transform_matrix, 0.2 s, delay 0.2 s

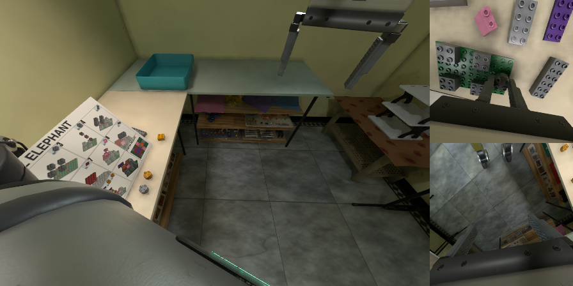R 444 -24 1219, 0 0 -100, 0 100 0, 110. L 71 706 815, 0 0 -100, 91 42 0, 30. Base. Head 25 50. Camera 110 33 1345, 58 27 -77, 42 -91 0
right matrix: -1.000 0.000 0.000 0.444 0.000 1.000 0.000 -0.024 0.000 0.000 -1.000 1.219; gripper: 0.110
left matrix: -0.422 0.907 0.003 0.071 0.907 0.422 -0.004 0.706 -0.005 0.001 -1.000 0.815; gripper: 0.030
base: 0.000 0.000 0.000
head: 0.437 0.873

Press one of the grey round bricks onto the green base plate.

left matrix: -0.416 0.910 0.002 0.072 0.910 0.416 -0.002 0.707 -0.003 0.001 -1.000 0.811; gripper: 0.020
